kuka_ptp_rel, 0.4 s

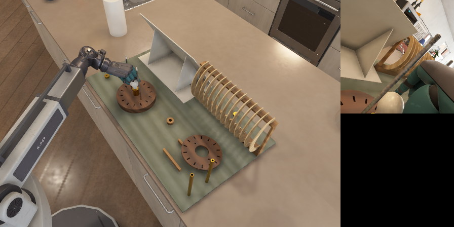R joints -39 91 144 -61 -83 85, 679 280 1053, 30 -28 -91, 68 -61 41, 22, tips 15 17 122, 15 72 123, 6 36 84, -9 31 76, -18 32 67. Torso joints 680. Base. Camera 335 -505 1918, 35 49 -80, 82 -58 0

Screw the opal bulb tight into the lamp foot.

GRIP(16.9)
SET_thumb({thumb_x -20.8, thumb_y 6.5, thumb_z 0.1})
SET_index({index_x 19.4, index_y -6.1, index_z -0.1})
